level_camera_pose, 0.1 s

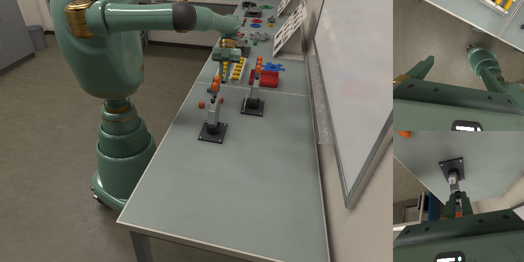R 108 517 1000, -12 82 -56, 98 0 -21, 14. L -66 407 1580, 0 100 0, -8 0 -100, 110. Base. Camera 711, 0 61 79, 100 0 0
R527629500488582444598500479014 L484602645500600500492500400110 B500500500

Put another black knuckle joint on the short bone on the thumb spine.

R525633504486582444597500476000 L484602645500600500491500400110
